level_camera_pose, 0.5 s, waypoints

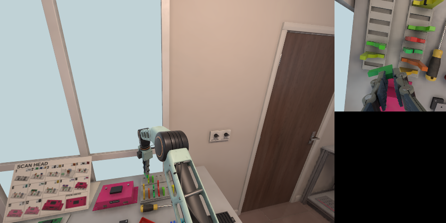R -142 599 621, 0 100 1, 59 1 -81, 13. Base. Camera 757, 0 28 96, 100 0 0
R464650405500600501559501419013 B500500500

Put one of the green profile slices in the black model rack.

R479647395500600500594500466008
